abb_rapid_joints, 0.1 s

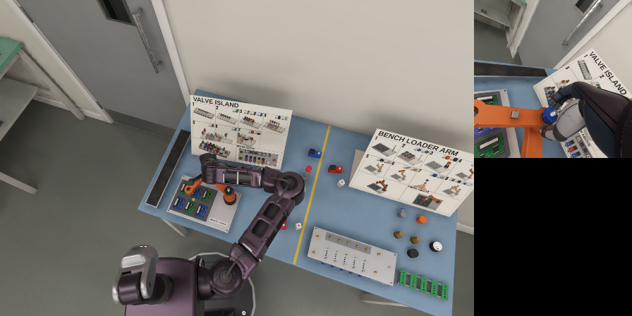R joints 91 46 -102 121 48 -65 74, 489 -87 989, 0 0 -100, 97 23 0, 36, tips 13 15 104, 20 64 105, 5 63 105, -8 34 53, -18 33 49. Torso joints 708. Base. Camera 35 -217 2076, 41 1 -91, -6 -100 -3
MoveAbsJ [91.0,45.6,-102.4,121.2,48.3,-65.4,73.9], vmax, fine, tool0;
g_MoveTo 36.1;
Set_thumb [12.6,14.9,104.3];
Set_index [20.2,63.7,105.2];
Set_middle [5.4,63.5,105.2];
Set_ring [-8.1,34.3,53.1];
Set_little [-17.6,32.7,48.6];
Set_torso [707.5];
Set_base [0.0,0.0,0.0];

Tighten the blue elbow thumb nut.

MoveAbsJ [92.2,48.3,-103.7,118.6,55.1,-54.2,55.3], vmax, fine, tool0;
g_MoveTo 36.4;
Set_thumb [12.7,14.9,104.3];
Set_index [20.3,63.6,105.2];
Set_middle [5.4,63.4,105.3];
Set_ring [-8.1,34.3,55.1];
Set_little [-17.3,32.8,48.8];
Set_base [0.1,-0.1,0.0];
